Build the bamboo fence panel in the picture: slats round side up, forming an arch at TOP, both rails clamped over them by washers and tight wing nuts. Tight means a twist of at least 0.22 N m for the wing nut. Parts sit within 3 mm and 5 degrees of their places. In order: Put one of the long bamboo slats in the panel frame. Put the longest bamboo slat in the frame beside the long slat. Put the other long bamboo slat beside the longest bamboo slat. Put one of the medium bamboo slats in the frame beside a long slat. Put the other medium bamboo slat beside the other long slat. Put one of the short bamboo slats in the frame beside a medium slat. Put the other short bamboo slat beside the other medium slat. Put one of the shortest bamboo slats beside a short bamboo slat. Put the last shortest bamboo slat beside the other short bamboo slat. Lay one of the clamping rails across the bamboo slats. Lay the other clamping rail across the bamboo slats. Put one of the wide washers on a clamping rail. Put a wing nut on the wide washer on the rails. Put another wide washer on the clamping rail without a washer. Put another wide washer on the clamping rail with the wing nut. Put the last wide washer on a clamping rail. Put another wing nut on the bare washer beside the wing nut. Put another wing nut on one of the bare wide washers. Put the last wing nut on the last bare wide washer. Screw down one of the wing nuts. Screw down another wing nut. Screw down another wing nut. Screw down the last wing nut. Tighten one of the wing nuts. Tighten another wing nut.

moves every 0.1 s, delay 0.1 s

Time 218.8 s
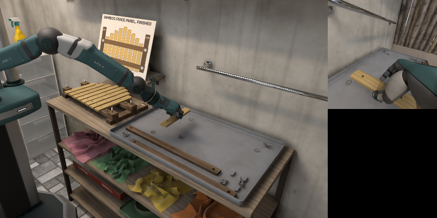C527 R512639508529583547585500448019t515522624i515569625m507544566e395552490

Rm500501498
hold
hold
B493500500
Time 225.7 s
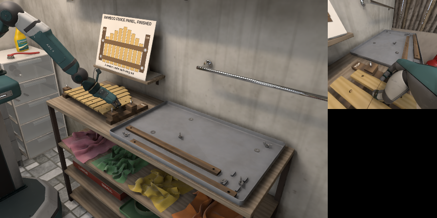C527 R437647548522580555579518442019t517523624i515568625m507545563e344534526

R500500500501501499500
R500500499502503498500
R500500499502502498500
hold
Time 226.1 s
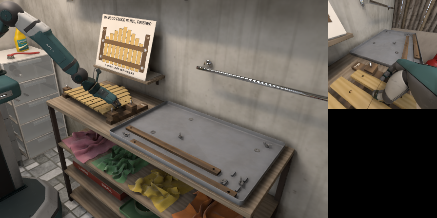C527 R437647548523580556579519441019t516523624i515569625m507545563e344534526

hold
R500500500499499501500
hold
hold
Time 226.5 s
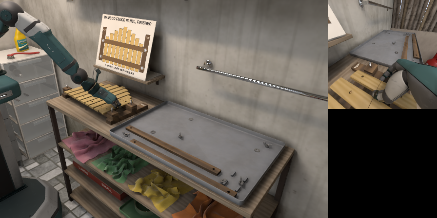C527 R437647548524579556579518441019t516523624i515569625m507545563e344534526

Rt499507499i501493499
Rt500502500i501498500
R500501500t500499500i500501500
Rt500497500i500503500
Rt500495500i500505500
hold
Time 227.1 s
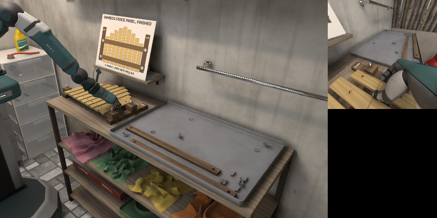C527 R437647548523580556579519441020t517522624i515570626m507545563e344534526

Rt500495500
Rt500494500
Rt499493500
Rt499493501
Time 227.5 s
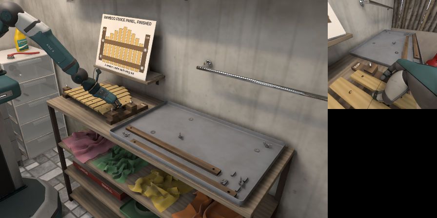C527 R438647548523580556579519441024t517521624i515575626m507545563e344534526

Rt499492501
Rt499492501
R499500501t499491501
Rt499490501
R498499501
R498497500t499489501
R498493500t499488501
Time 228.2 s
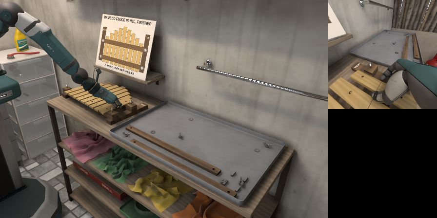C527 R438646548523580556579518441025t516520624i515575626m507545563e344534526

R496486500t499490500i500501499m500500501
R495479499t500504500i500501500m500499505
R491474498t500508500m500498507
R490473498t500507500m500498508
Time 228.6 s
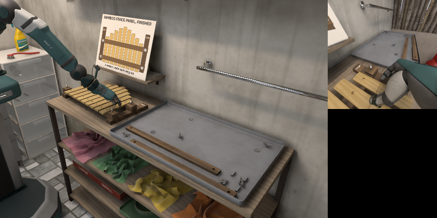C527 R437642548523580556579518441035t515510625i515575625m507545563e341530525

R491478499m500500506
R494485499i500499500m500501504
R497493500m500501503
R499498500
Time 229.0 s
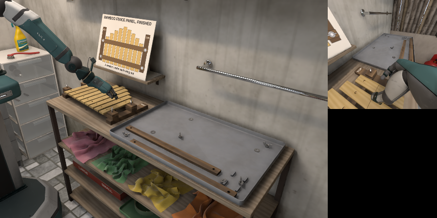C527 R433633547523580556579518441027t515517625i515576626m507543572e335524524

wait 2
Ri500502500
Rt500493501i501509501m499501511
Rt499483501i503520501m498512533
Rt500475499i505523499m497541547
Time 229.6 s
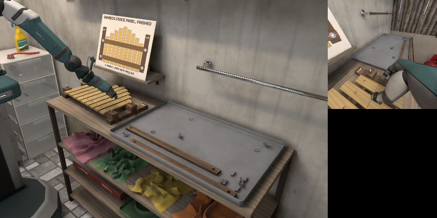C527 R432632547523580556579518441029t515517625i515578626m506543576e335523524

Rt500477497i505520497m498555539
Rt500485497i504512497m500546518
Rm500525502
Rm500513499
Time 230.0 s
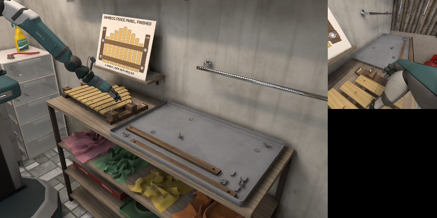C527 R432632547523580556579518441093t515491624i520603624m504593626e335523524

Ri500501500
hold
hold
hold
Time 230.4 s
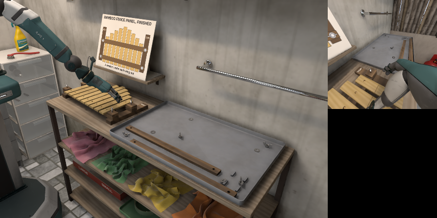C527 R432632547523580556579518441096t515488623i521606624m504606625e335523524

B502500500
B506500500
B512500500
B517500500
B523500500
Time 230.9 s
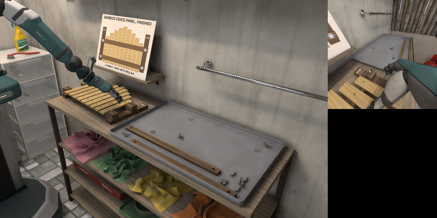C527 R434632546523580556579518441096t515488623i521606624m504606625e336523523

B529500500
B535500500
B540500500
B545500499
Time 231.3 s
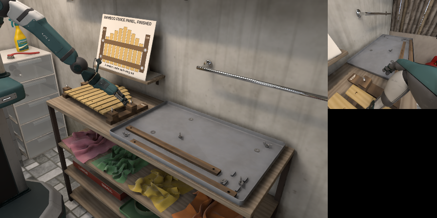C527 R443632539523580556579518441096t515488623i521606624m504606625e345523516

B549500499
B554500499
B558500500
B562500500
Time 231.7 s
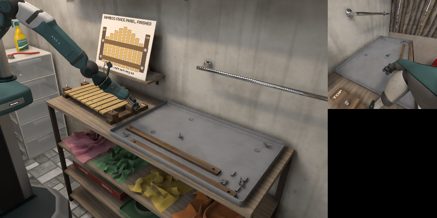C527 R456632528523580556579518441096t515488623i521606624m504606625e361523503

B566500500
B569500500
B571500500
B573500499
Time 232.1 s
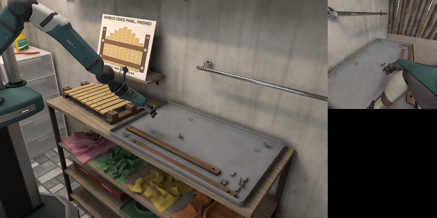C527 R479632509523580556579518441096t515488623i521606624m504606625e381523486

B575500499
B576500499
B578500500
B578500500
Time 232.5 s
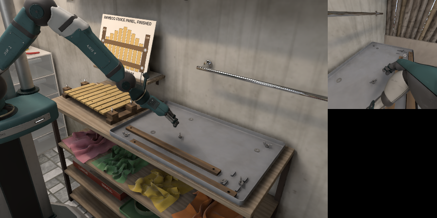C527 R500632491523580556579518441096t515488623i521606624m504606625e405523466

B579500500
B577500499
B577500499
B576500500
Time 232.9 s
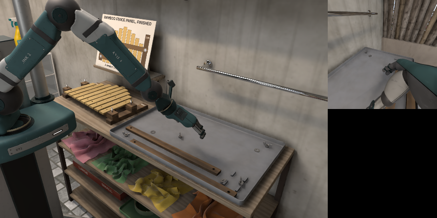C527 R528632468523580556579518441096t515488623i521606624m504606625e430523446

B574500500
B572500500
B570500499
B567500499
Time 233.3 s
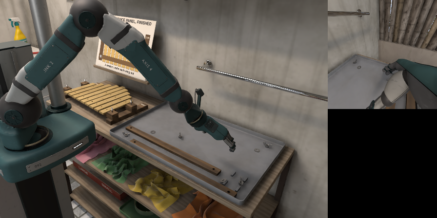C527 R549632451523580556579519441096t515488623i521606624m504606625e454523426

B563500500
B559500500
B556500500
B551500499
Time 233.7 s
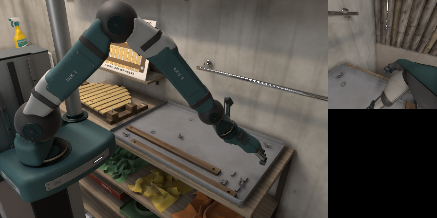C527 R572632431523580556579518441096t515488623i521606624m504606625e474523409

B547500500
B542500500
B537500500
B532500500
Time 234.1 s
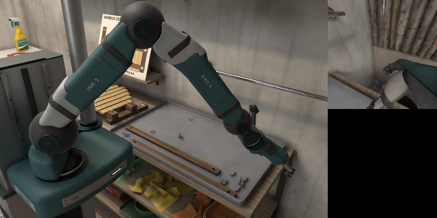C527 R588632419523580556578519441096t515488623i521606624m504606625e490523396

B526500500
B520500500
B514500500
B509500500
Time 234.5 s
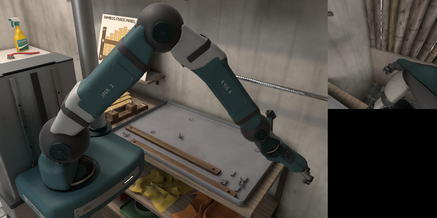C527 R596632411523580556578519441096t515488623i521606624m504606625e498523389

hold
hold
hold
hold
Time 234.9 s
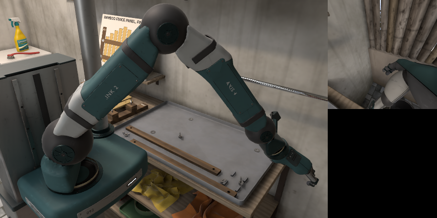C527 R598632410523580556578519441096t515488623i521606624m504606625e500523387

hold
hold
R492500513497495500500t500512501i500490501m500492500
R482500527495489500500t500517501i500483501m500487500
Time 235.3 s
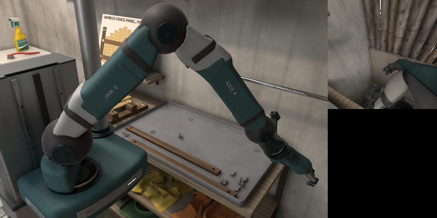C527 R598632410523580556578518441096t515488623i521606624m504606625e500523387

R468500538492483499500t500516501i500485501m500487500
R457500543490479499500t500513500i500487500m500487500
R449501545490477499500t500514500i500487500m500488500
R447502545490477499500t500513500i500488500m500488500
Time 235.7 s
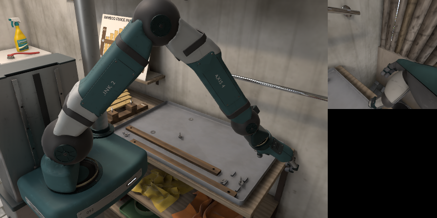C527 R586632423513585551590512458069t515506624i521588625m504592625e495520392

R446502545490476499500t500512500i500488500m500488500
R445503544490475498500t500503500i500495500m500488500
R444504544490475498500t500502500i500495500m500495500
R444504544491474498500t500502500i500498500m500496500
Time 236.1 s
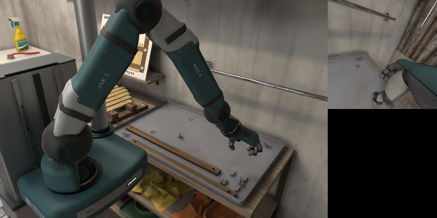C527 R567633437501591541599506484043t515519624i521575625m504578625e486515398

R443505544491474497500t500499500i500499500m501500500
R442506543492473496500t501504500i500497500m500497500
R441508542492472496500t500502500i500499500m500499500
R440509542492472496500t500506499i500497499
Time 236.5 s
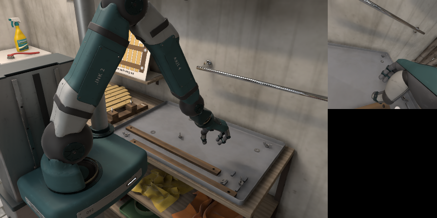C527 R544635453493596527598502520038t515519624i521572625m504573625e478512403

R440512541492472496500t500501500i500501500
R440514538493472496500
R445517532495475496500
R453519525496480496500t500499500
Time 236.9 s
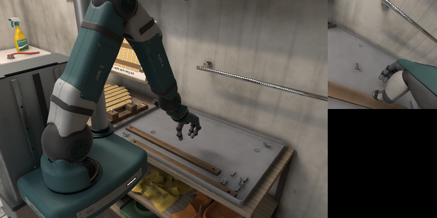C527 R521639467492599512583500557033t515523624i521570625m504572625e472512411

R465519515498487498500
R477517508499492499500
R487511503
hold
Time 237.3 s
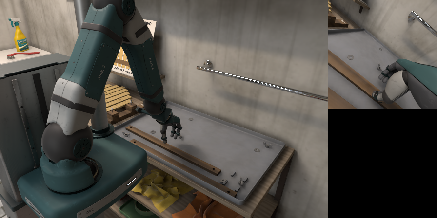C527 R504648475495600505565500576035t515522624i521571625m504572625e470515418

hold
R499500501
R499501501
R500508501
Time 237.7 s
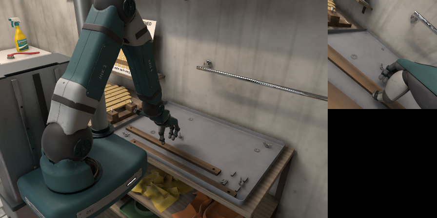C527 R503649475495600505564500577035t515522624i521571625m504572625e470516419

R500515500499500500500
R500517500
R500515500
R500511500
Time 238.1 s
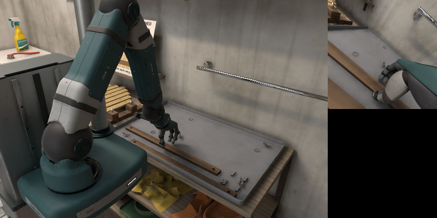C527 R503654475494600504564501577035t515522624i521571625m504572625e472519423

R500507500
R500504500500500500500
hold
hold
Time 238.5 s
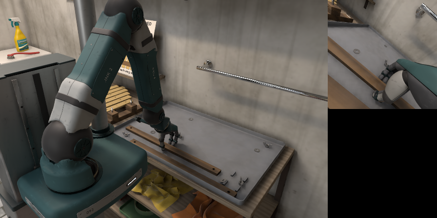C527 R503657475494600504564500577035t515522624i521571625m504572625e474521425

Rt500504500i500495500m500496501
hold
Rt500504500i500495500
R499502499t500499500i500495500m500495500
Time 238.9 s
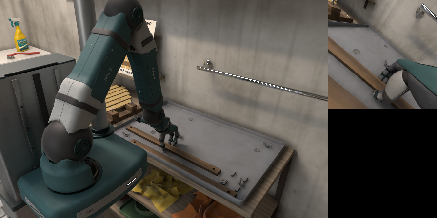C527 R503657476495600505564500577029t515524624i521568625m504569625e474521425

Ri500500499m500495500
Ri500501500m500495500
Rt500501500i500499500m500501500
R498500499t501510498i500493499m500499499
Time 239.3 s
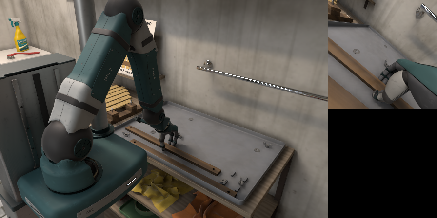C527 R503657476495600505564500577029t515522624i521567625m504566625e474521425

R499497499t501518496i499488497m500496499
R499492500t502522494i499486496m500493498
R499487500t502520495
R499482500t502520494i500485495m500492497
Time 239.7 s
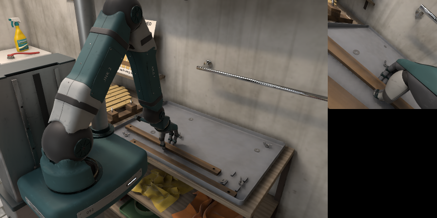C527 R503656475494600504564500577025t515526624i521565625m504566625e473520424

R501476501
R506466504
R513457508500501500500
R524458516500503500500
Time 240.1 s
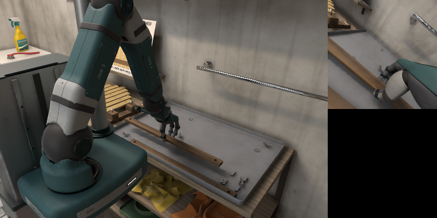C527 R504644476494600504564500577025t515525624i522564625m504565625e469514417

R532467521500503500500
R535479523500503500500
R532487521500503500500
R525494516
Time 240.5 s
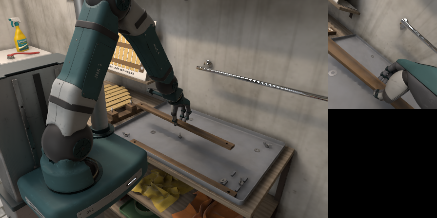C527 R516632485494600504568501574025t515525624i522564625m504565625e468512413

R519497511
R511499505500501500500
hold
hold
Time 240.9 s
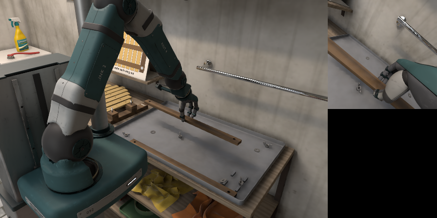C527 R523631489494600504569501572025t515525624i522564625m504565625e471514416

R500499500501500499500
hold
hold
R499500499
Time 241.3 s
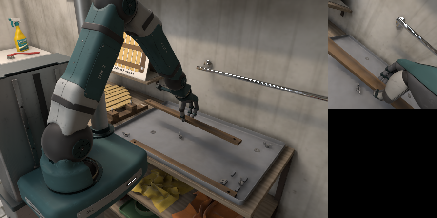C527 R523630489495600505569500572025t515525624i522564625m504565625e471514415

hold
B499500500
B494500500
B486500500
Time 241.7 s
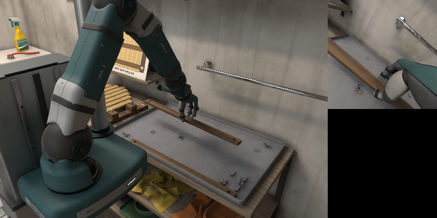C527 R523631489495600505569500572025t515525624i522564625m504565625e471514416

B478500500
B471500500
B464500500
B457500500
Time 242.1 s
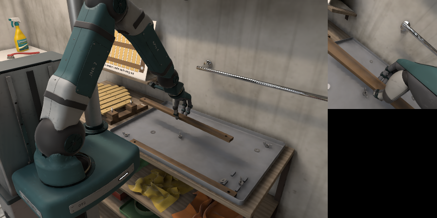C527 R515631495495600505569500572025t515525624i522564625m504565625e465514421

B451500500
B445500500
B440500500
B435500500
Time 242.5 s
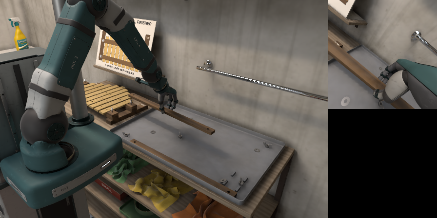C527 R499631509495600505569500572025t515525624i522564625m504565625e450514433

B432500500
B428500500
B426500500
B424500500
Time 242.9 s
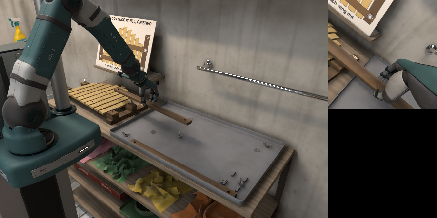C527 R477631527495600505569500572025t515525624i522564625m504565625e428514451

B424500501
B424500501
B425500500
B427500500
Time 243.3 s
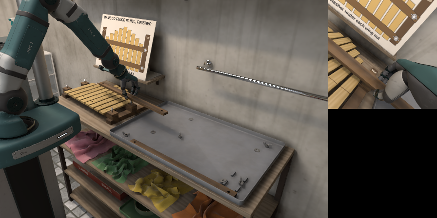C527 R453631547495600505569500572025t515525624i522564625m504565625e404514471

B429500500
B432500500
B435500500
B440500500
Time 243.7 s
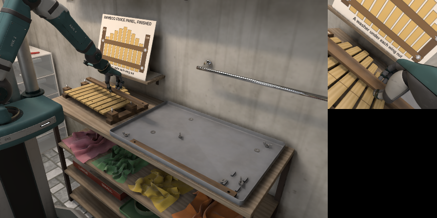C527 R430631566495600505569500572025t515525624i522564625m504565625e381514490

B446500500
B452500500
B457500500
Rt503520494 B464500500
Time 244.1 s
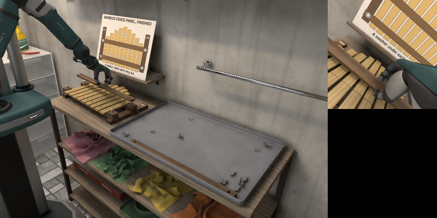C527 R414631580495600505569500572025t515525624i522564625m504565625e364514505

B471500500
B479500500
B486500500
hold
